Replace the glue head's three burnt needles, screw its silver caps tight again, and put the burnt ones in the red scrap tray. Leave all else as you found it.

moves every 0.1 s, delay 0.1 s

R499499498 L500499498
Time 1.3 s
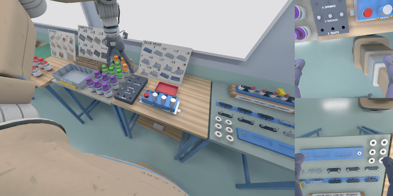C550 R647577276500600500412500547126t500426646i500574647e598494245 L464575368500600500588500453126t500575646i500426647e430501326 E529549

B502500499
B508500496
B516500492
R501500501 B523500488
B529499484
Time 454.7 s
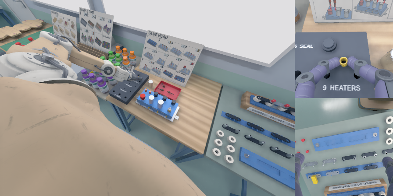C556 R654576237500600500427500569126t500426646i500574647e599492221 L482641395534571562588500452012t500514646i500486647e413554341 E544555

hold
Li500495500
hold
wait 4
L500495499
L500492498500499501500
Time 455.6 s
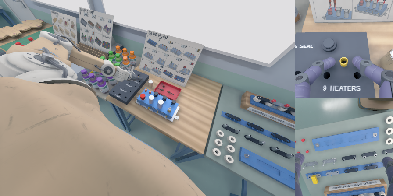C556 R654576237500600500427500569126t500426646i500574647e599492221 L482641395534571562588500452028t500523646i500478647e414554341 E544555

L500492498498493501500
L501494498496487502500
L503495499495484502500
L503494500495483502500
L501495500495482502500
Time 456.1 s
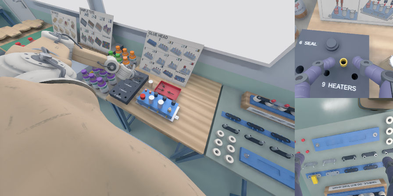C556 R654576237500600500427500569126t500426646i500574647e599492221 L482639395524574563594499466028t500523646i500478647e416554343 E544555

L501495499495482502500
L501496499495482502500
L501497500495482502500
L501497500494482501500
L501497500494482501500
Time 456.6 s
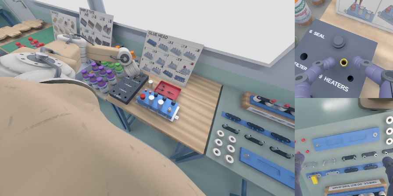C556 R654577237500600500427500569126t500426646i500574647e599492221 L482637395503580560600499495028t500523646i500478647e428558347 E544555

L501498500494482500500
L501499499494482500500
L501499499495482500500
L500499499495482500500e529499504
L500500499495483499500e527495504
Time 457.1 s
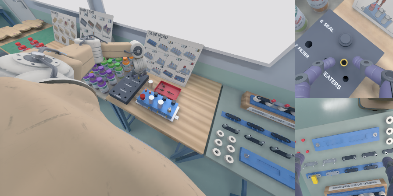C556 R654577237500600500427500569126t500426646i500574647e598492221 L482637395486586549596500529028t500523646i500478647e444560349 E544555

L500500499495483498500e526493503
L501501499495483498500e526493502
L500502499495484498500e524493501
L500503499497489499500e517496501
L500503499e510498500
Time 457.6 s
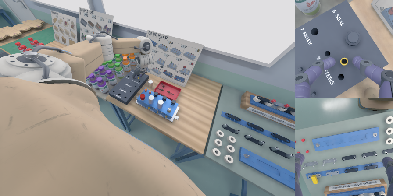C556 R654577237500600500427500569126t500426646i500574647e598493221 L482639395476590535583500555028t500523646i500478647e454557351 E544555

L499502499
hold
hold
hold
L500499498
L500500499
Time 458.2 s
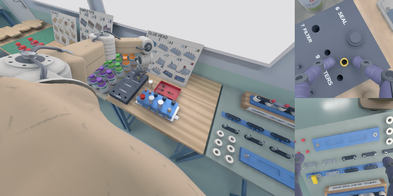C556 R654577237500600500427500569126t500426646i500574647e598492221 L482640396476591535582501557028t500523646i500478647e455557351 E544555

Le504497501
hold
L499499499
hold
hold
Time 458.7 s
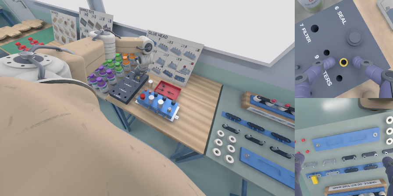C556 R654576237500600500427500569126t500426646i500574647e598492221 L482640396476591535582501557028t500523646i500478647e455556351 E544555

L500498498
hold
L500498498
L500498498
hold
hold
hold
hold
hold
L499499498
hold
L499498498
L499498498
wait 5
Lt500495500i500505500
hold
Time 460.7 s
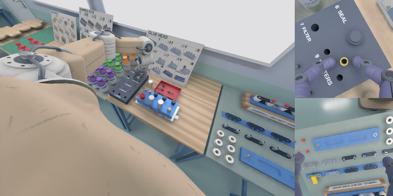C556 R654576237500600500427500569126t500426646i500574647e598492221 L482641395476591535582501557028t500523646i500478647e455556351 E544555

Lt500495500i500505500
Lt500495500i500505500
Lt500495500i500505500
Lt500495500i500505500
Lt500495500i500505500
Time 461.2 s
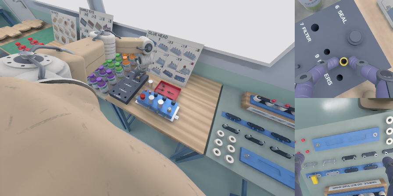C556 R654576237500600500427500569126t500426646i500574647e598492221 L482641395476591535582501557013t500514646i500485647e455556351 E544555

Lt500498499i500504498
Lt500496498i500508497
hold
Li500506498
hold
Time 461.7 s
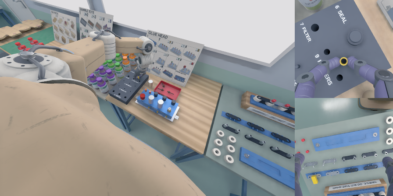C556 R654576237500600500427500569126t500426646i500574647e598492221 L482640395476591535582501557009t500513646i500487647e455556351 E544555

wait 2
L499496499
L499495499
L499493499e502493501
L499492498e502491502
L499491499e502491502
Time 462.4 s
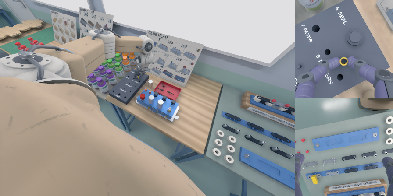C556 R654576237500600500427500569126t500426646i500574647e598492221 L482639395476591535583500556009t500513646i500487647e455555351 E544555

L499490499e502493501
L499488500e502492501
L500489498e503492501
L500490498e503493501
L500492498e503495500
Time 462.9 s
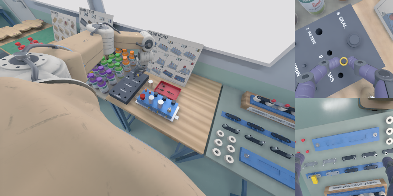C556 R654576237500600500427500569126t500426646i500574647e598492221 L482634395476591535583500556009t500513646i500487647e454550352 E544555

hold
hold
hold
L500492498
L500486496e502488502
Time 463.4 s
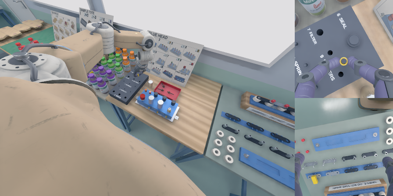C556 R654577237500600500427500569126t500426646i500574647e598492221 L482634395476591535582500557009t500513646i500487647e455550352 E544555

L501481495e504483503
L501480495e504483502
L504478493e506481501
L506478491e508478500
Re503503501 L508481487e511478500
